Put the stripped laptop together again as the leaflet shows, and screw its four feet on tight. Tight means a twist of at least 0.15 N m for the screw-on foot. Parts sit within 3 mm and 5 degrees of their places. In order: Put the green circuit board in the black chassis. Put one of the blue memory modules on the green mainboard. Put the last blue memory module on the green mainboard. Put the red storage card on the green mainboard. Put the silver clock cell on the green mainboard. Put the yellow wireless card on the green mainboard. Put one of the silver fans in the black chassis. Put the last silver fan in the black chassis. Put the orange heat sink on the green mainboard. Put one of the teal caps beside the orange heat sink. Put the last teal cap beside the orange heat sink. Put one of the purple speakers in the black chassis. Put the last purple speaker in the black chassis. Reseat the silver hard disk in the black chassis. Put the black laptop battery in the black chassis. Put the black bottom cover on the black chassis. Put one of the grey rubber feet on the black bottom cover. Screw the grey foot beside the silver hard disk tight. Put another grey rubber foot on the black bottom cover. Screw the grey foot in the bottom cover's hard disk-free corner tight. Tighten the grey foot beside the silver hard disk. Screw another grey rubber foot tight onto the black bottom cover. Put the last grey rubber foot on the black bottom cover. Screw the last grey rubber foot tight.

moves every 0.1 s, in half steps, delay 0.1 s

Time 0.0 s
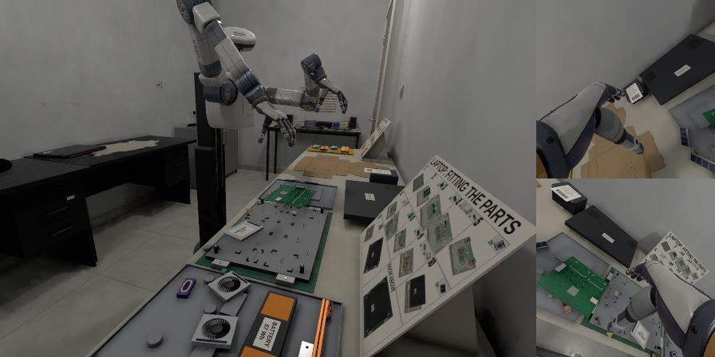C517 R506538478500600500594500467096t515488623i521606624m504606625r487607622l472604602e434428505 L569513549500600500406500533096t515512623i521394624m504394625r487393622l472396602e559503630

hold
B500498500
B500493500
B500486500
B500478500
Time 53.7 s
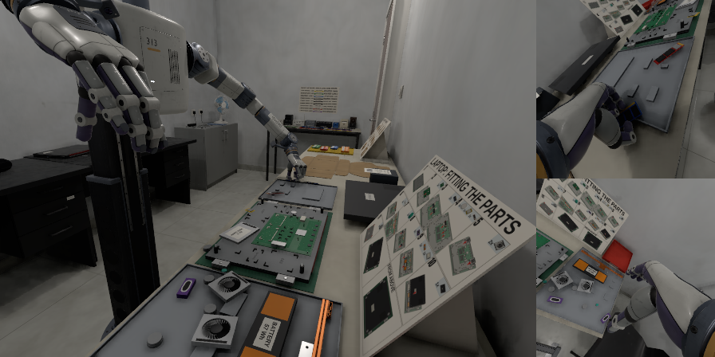C517 R451513328500600500594500465096t515488623i521606624m504606625r487607622l472604602e379403355 L532598546490597479454515588015t517476606i517434608m506456574r490460566l478461559e469500579

Lt501495499i501505498m500500497r500500497l501500497
Lt500496499m500500497r500500497
Lm500500497r500500497l501500497
L500502500m500500497r500500497
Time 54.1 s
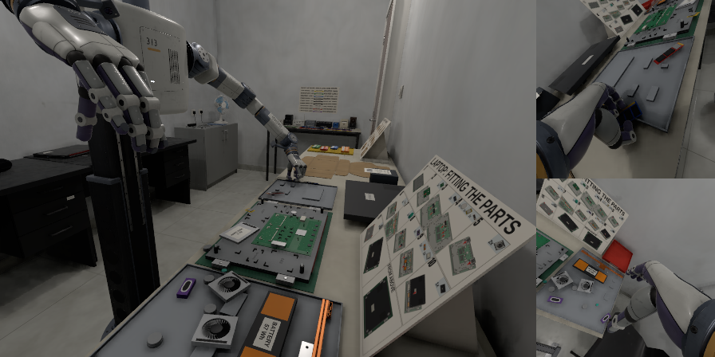C517 R451513328500600500594500465096t515488623i521606624m504606625r487607622l472604602e379403355 L532598546490597479454515588014t517474607i518434607m506456570r490460562l479461556e469500579

Lm500500497r500500497l500500498
Lm500500497l500500498
Lm500500497r500499497
hold
L500500500m500499498l500499499e493508502
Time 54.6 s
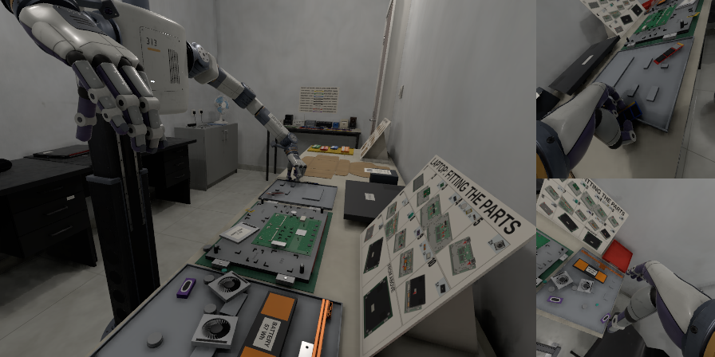C517 R451513328500600500594500465096t515488623i521606624m504606625r487607622l472604602e379403355 L532598546490597479454515588014t517474607i518434607m506456565r491460558l479461553e469500579

L502498501
L502494501m500499498r499499499l500499499
L502488501
L500484503e492494506
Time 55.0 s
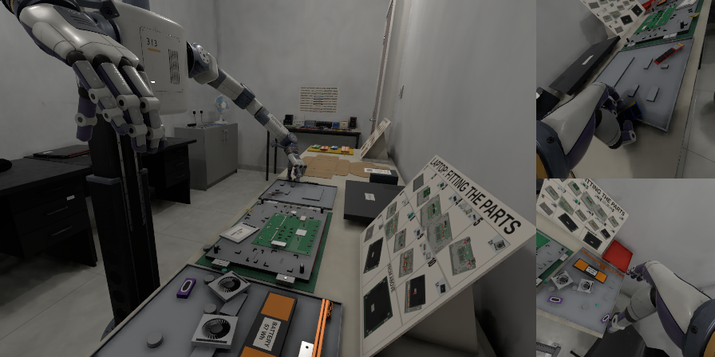C517 R451513328500600500594500465096t515488623i521606624m504606625r487607622l472604602e379403356 L532597546490597479454515588014t517474607i518434607m506455563r490459557l479460552e468500580

L502482504r500498499l500499499
L500472497
L496460486e486472520
L489450473500498500500
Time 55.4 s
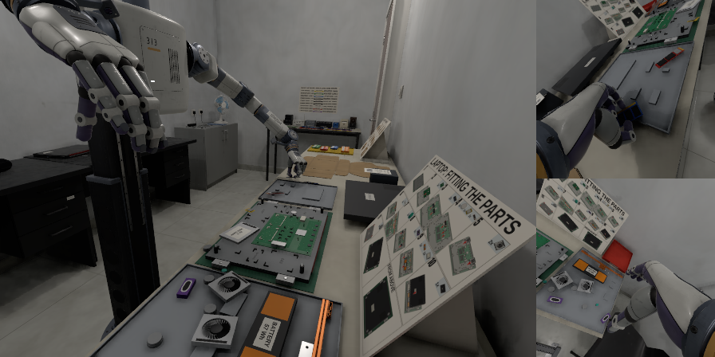C517 R451513328500600500594500465096t515488623i521606624m504606625r487607622l472604602e379403355 L532592546490597479454515588014t517474607i518434607m506455562r490457556l478459551e466496583

L484446457500496500500
L485458437501490498500
L482478416503486500500
L479494407504484501500
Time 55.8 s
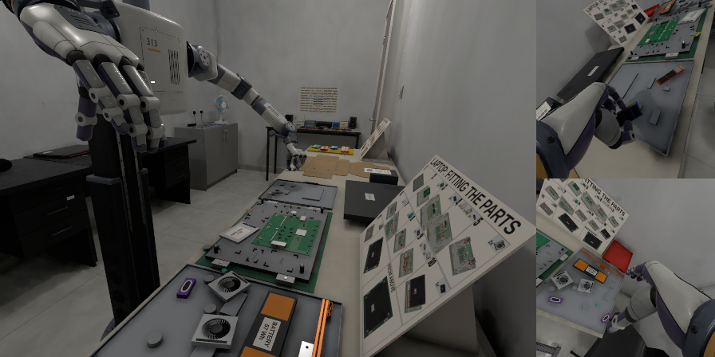C517 R451513328500600500594500465096t515488623i521606624m504606625r487607622l472604602e379403356 L529583535492598479450514585014t517474607i518434607m506455562r490457556l478459551e464488586

L481500408506482500500
L482502419504484498500
L483500433503486500500
L484498445503488500500
